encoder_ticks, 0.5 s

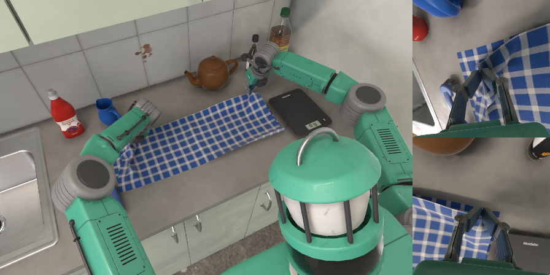R joints 95 26 85 55 87 74 -151, 742 -283 63, 30 1 -95, 2 -100 0, 3. L joints 110 13 49 68 -87 -69 45, 696 238 39, 32 36 -88, -6 -91 -40, 3. Torso joints 304. Base. Camera 12 226 884, 55 -24 -80, -40 -92 0
3128,2340,3012,2672,3034,2891,334,3,3299,2197,2608,2825,1057,1258,2565,3,304,0,0,2048

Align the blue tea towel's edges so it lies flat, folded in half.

3127,2341,3012,2667,3035,2891,328,0,3265,2303,2681,2882,1085,1378,2559,0,305,0,0,2048
